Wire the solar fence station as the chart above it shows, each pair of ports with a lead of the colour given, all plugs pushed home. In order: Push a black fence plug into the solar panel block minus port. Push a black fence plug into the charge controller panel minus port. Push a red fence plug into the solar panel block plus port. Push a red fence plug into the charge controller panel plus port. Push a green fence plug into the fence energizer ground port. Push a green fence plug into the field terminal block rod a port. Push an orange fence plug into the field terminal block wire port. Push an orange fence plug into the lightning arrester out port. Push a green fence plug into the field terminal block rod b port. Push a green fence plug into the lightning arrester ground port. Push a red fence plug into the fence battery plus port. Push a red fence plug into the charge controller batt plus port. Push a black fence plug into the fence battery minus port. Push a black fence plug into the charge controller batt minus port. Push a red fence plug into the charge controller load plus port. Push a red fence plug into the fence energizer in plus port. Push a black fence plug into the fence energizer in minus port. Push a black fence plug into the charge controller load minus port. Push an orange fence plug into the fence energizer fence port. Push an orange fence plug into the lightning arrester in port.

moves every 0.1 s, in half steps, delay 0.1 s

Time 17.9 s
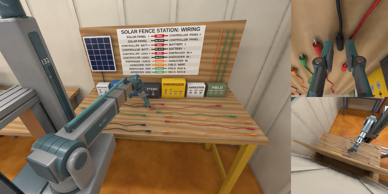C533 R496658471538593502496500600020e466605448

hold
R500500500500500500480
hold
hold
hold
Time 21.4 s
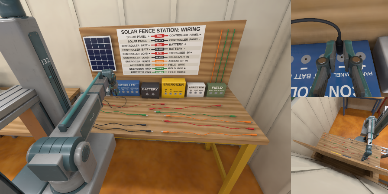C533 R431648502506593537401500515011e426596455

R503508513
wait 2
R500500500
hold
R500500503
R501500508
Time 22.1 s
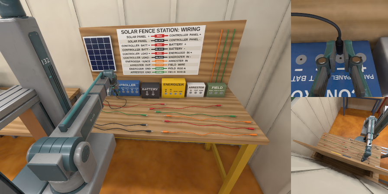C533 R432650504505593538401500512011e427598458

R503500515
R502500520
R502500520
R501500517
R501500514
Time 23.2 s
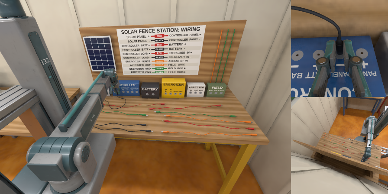C533 R432650508504593537401500512011e428598462

R502500523
R504502527
R502502525
R501502517
R501500508
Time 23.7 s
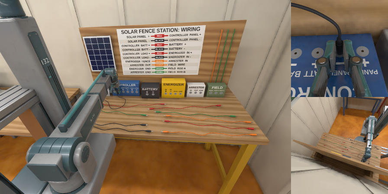C533 R432650510504593536401500513011e428598465

R500500500
R500498497
hold
hold
R498498499500500500516
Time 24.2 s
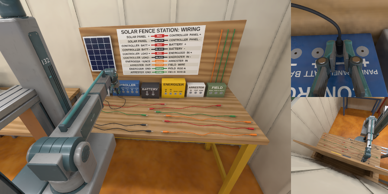C533 R432650510505593537401500513011e428598464

hold
hold
hold
hold
hold
R502486491500494500500
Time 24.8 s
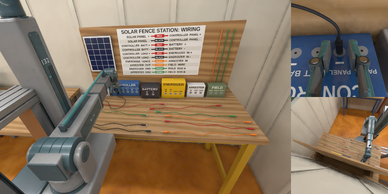C533 R432649510505593537401500513028e428597464

R504460477500486500500
R517444462500474500500
R537444447500462500500
R559458442502454501500
R577480442500450500500
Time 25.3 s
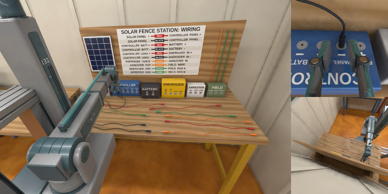C533 R434643506501593537400500504028e432591459

R586494444500448500500
R588500448500448500500
R589502450500448500500
R591502448500448500500
R591502448500448500500
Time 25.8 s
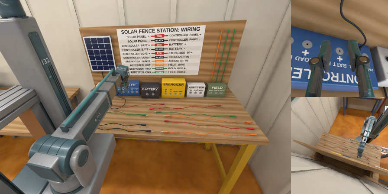C533 R449640495488593536405500469028e452589450

R593502448500448500500
R592502449500448500500
R592504449500448500500
R591504451500446500500
R591504451500446500500
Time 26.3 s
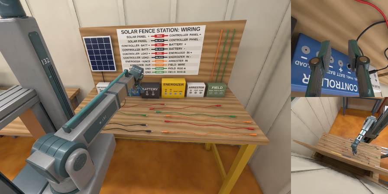C533 R470640483475593528425499434028e473590444

R591502451500448500500
R591504451500448500500
R589504450500448500500
R592504449498448499500
R591506451498448499500
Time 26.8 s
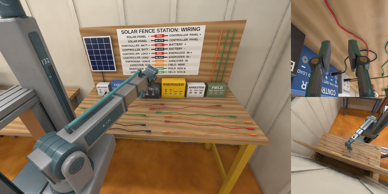C533 R488641474466592518454500411028e494591442

R590512452500448500500
R580524458500450500500
R566540464500456500500
R546542473498466499500
R526530485
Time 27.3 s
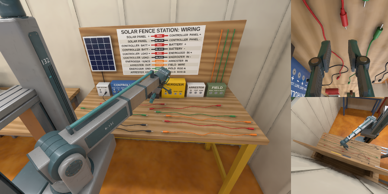C533 R505644464462592505487500401028e511593441

hold
hold
hold
hold
R489522501500496500500
R479542500500494500500
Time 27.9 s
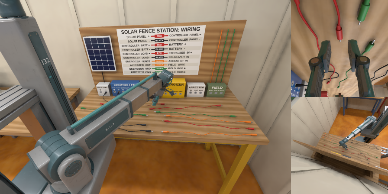C533 R508648462462593501496499400028e514597442

R476552501
R480548502500496500500
R489540501
R496532502
R500520500
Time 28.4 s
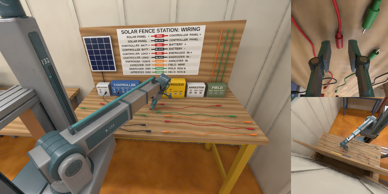C533 R504657463462593500499499400028e511604442

hold
hold
R500500500501500498472
hold
hold
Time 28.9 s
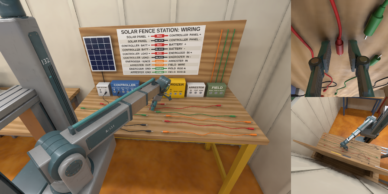C533 R504659463462593500499500400028e511606442

hold
hold
hold
hold
hold
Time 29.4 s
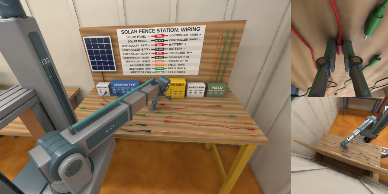C533 R504659463463593500499500400012e510606442

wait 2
R494472500500508500500
R486444504500518500500
R464422509500532500500
R440418515502540501500
R413436523500546503500
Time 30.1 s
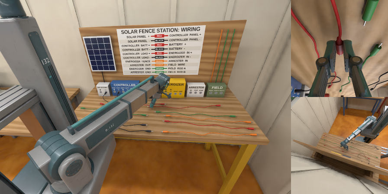C533 R502652463463593503491500400011e508600441

R391460531500548503500
R375482534499548502500
R367492537500548500500
R363494539500548500500
R363494539502548501500
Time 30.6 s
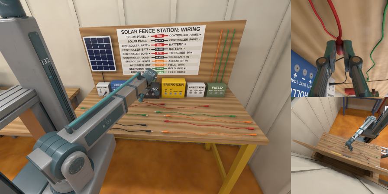C533 R481644469466593515459499409011e488593439

R366496539502548501500
R367498537502546501500
R367498537502546501500
R365496536502546501500
R363494536502548501500
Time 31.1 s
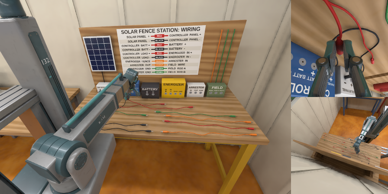C533 R454643477473593525432500427011e461592439

R361494538502548501500
R361494538502548501500
R364496537502546501500
R364498537500546500500
R366500539500546500500
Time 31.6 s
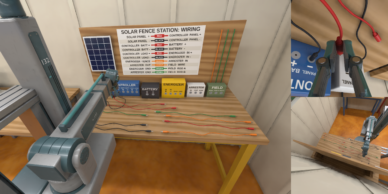C533 R426642484483593533412500453011e433592441

R367502540502546501500
R370502543502548501500
R382508550502548501500
R399514559500548503500
R432524566499544502500
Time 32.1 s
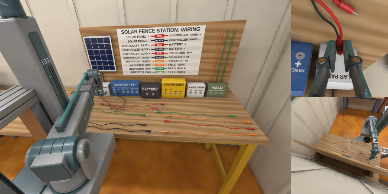C533 R400643493495593537401500484011e405592447

R462530567500538500500
R485530558500530500500
R495526546502520501500
R499518526502512501500
hold
